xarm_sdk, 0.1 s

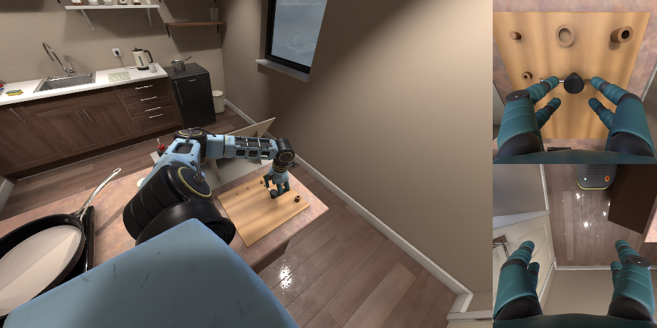R 485 -240 1285, 0 0 -100, 0 100 0, 112, tips 19 -66 131, 19 66 131, -19 66 131, -19 -66 131. L 437 374 990, 0 0 -100, -1 -100 0, 44, tips 19 30 131, 19 -30 131, -19 -30 131, -19 30 131. Base. Head 58 45. Camera 97 70 1582, 37 60 -71, 85 -53 0
right.set_servo_cartesian([484.8, -240.2, 1284.6, 180.0, -0.1, 179.9])
right.set_gripper_position(850)
right.move_thumb(18.6, -65.8, 131.2)
right.move_index(18.6, 65.7, 131.2)
right.move_middle(-18.6, 65.7, 131.2)
right.move_ring(-18.6, -65.7, 131.2)
left.set_servo_cartesian([437.2, 373.5, 989.9, -179.8, 0.1, -0.3])
left.set_gripper_position(336)
left.move_thumb(18.6, 30.0, 131.1)
left.move_index(18.6, -30.3, 131.1)
left.move_middle(-18.6, -29.9, 130.6)
left.move_ring(-18.6, 29.9, 130.9)
base.move(0.0, 0.0, 0.0)
head.move(57.9, 44.9)

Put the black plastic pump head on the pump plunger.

right.set_servo_cartesian([484.7, -240.2, 1284.6, 179.9, -0.1, 179.9])
left.set_servo_cartesian([437.4, 374.7, 974.2, -179.8, 0.1, -0.3])
left.set_gripper_position(317)
left.move_thumb(18.6, 29.0, 131.1)
left.move_index(18.6, -29.4, 131.1)
left.move_middle(-18.6, -28.9, 130.6)
left.move_ring(-18.6, 28.9, 130.9)
head.move(57.8, 44.9)
